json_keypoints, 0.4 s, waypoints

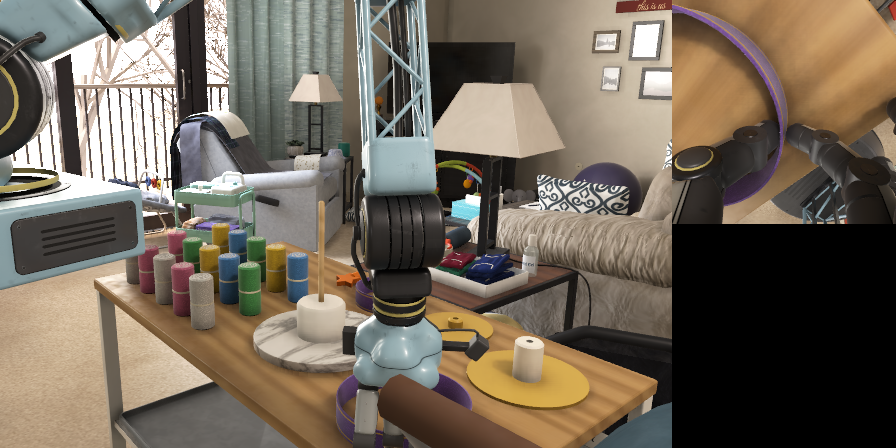R 347 -368 30, 11 6 -99, -86 -50 -12, 2, tips 0 -14 176, 30 95 176, 0 12 178, -30 94 176. Camera -226 -736 473, 75 61 -24, 64 -77 1
{"arm": {"points": [333.6, -374.5, 149.5, 356.3, -362.1, 31.8, 337.2, -373.1, 29.0], "thumb": [0.0, -13.7, 176.3], "index": [30.3, 94.6, 176.1], "middle": [0.0, 11.8, 177.8], "ring": [-30.3, 94.0, 175.9]}}

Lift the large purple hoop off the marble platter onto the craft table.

{"arm": {"points": [333.6, -374.7, 149.3, 366.2, -356.4, 33.0, 327.4, -378.9, 27.4], "thumb": [0.0, -25.6, 175.4], "index": [30.3, 120.8, 160.1], "middle": [0.0, 22.6, 177.7], "ring": [-30.3, 116.6, 163.6]}}
